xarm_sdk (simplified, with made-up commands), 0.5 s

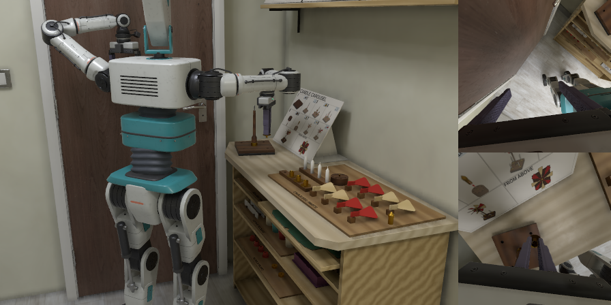R 507 -270 958, -1 -1 -100, -99 -13 1, 17. L 263 327 1198, 0 0 -100, 0 -100 0, 128. Base. Camera -1441 -1078 1492, 85 44 -29, 46 -89 -1
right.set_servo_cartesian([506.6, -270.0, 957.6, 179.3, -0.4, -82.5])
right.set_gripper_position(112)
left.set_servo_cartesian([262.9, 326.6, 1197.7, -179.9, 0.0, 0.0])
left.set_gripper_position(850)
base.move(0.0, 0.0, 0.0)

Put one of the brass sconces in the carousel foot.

right.set_servo_cartesian([519.2, -263.7, 944.3, 179.9, -1.0, -82.6])
right.set_gripper_position(0)
left.set_servo_cartesian([262.5, 326.2, 1197.6, -180.0, 0.0, 0.0])
base.move(-0.1, 0.0, 0.0)
